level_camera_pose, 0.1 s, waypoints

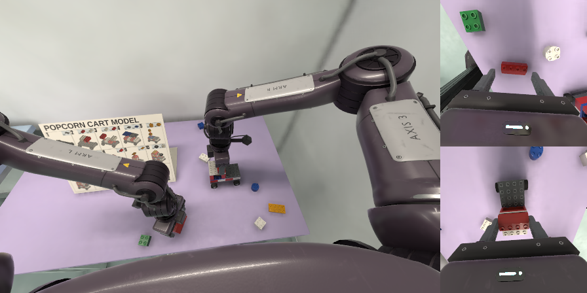R 2 544 324, 1 100 0, 13 0 -99, 63. L -153 616 133, 0 100 0, 28 0 96, 80. Base. Camera 665, 0 80 60, 100 0 0
R500636331501600500513500401063 L462654283500600500528500596080 B500500500

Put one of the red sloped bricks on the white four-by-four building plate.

R501640331501600501515501401050
